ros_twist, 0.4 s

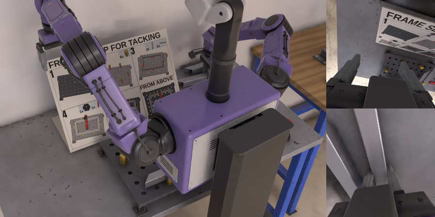R 548 -415 16, 0 0 -100, -99 16 0, 30. L 519 275 376, 0 0 -100, 0 -100 0, 94. Base. Camera -631 675 1226, 61 -44 -66, -56 -83 3

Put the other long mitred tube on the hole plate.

right_twist: {linear: {x: 0.002, y: -0.002, z: 0.051}, angular: {x: 0.00, y: 0.00, z: 0.00}}
right_gripper: {position: 0.020}
left_twist: {linear: {x: 0.000, y: 0.000, z: 0.000}, angular: {x: 0.00, y: 0.00, z: 0.00}}
left_gripper: {position: 0.094}
cmd_vel: {linear: {x: 0.000, y: 0.000}, angular: {z: 0.000}}
